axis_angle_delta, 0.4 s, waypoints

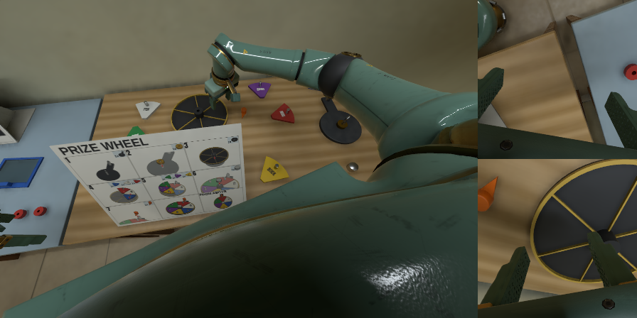R 575 -150 99, 22 7 -97, -32 95 0, 64. L 352 471 126, 0 0 -100, 74 67 0, 110. Base. Camera 116 -24 569, 39 -17 -90, -40 -91 0

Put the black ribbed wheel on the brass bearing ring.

right position: 4.2 7.8 -1.4; rotation: 0.07 -0.11 0.99 24.1
left position: 0.0 0.0 0.0; rotation: -0.87 -0.50 0.01 0.1
base: 0.0 0.0 0.0
